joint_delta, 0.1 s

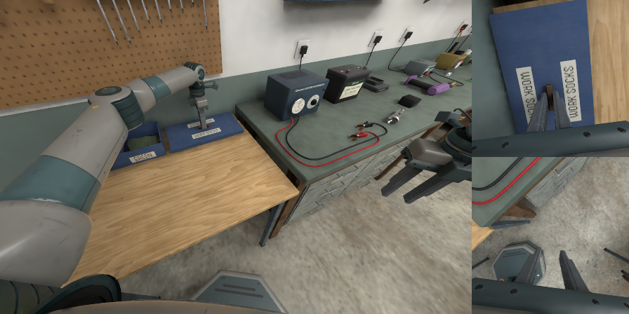R joints 92 79 -76 132 -79 101 -109, 407 -410 142, 0 0 -100, -29 -96 0, 42. L joints 89 22 -90 46 90 -89 -34, 804 256 42, 0 0 -100, -85 -52 0, 13. Torso joints 603. Base. Head 6 46. Camera 135 7 528, 68 8 -73, 11 -99 0

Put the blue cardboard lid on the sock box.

R500501500501500500500500 L517508507513502481504487 B500500500
